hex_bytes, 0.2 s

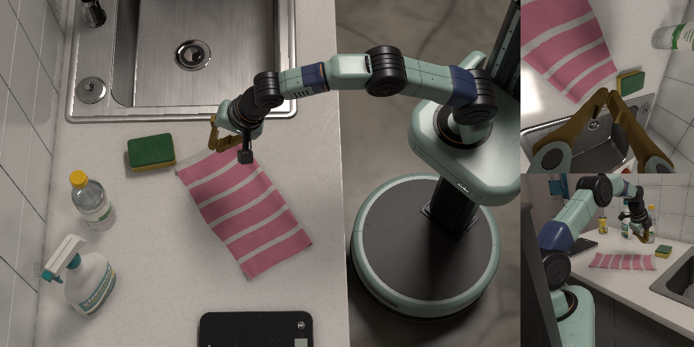R -150 1547 740, -48 88 -4, -86 -46 19, 0. Camera 2579, -4 92 40, 100 4 0

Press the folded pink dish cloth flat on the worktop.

81D6F562797179182EA0A
